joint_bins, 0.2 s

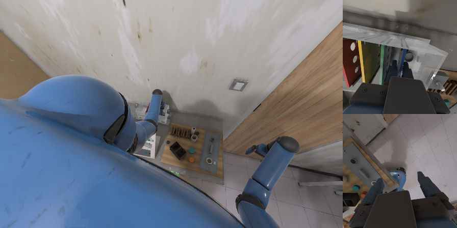R joints 4 20 92 0 -112 -4, 547 -251 216, 0 0 -100, 0 -100 0, 94. L joints 34 27 59 0 -86 -9, 506 503 98, 0 0 -100, 42 -91 0, 18. Torso joints 840. Base. Head 38 55. Camera 87 44 936, 45 35 -82, 62 -79 0

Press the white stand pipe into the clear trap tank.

128 128 128 128 128 128 255 128 127 137 128 120 128 48 128 128 128 128 128 128
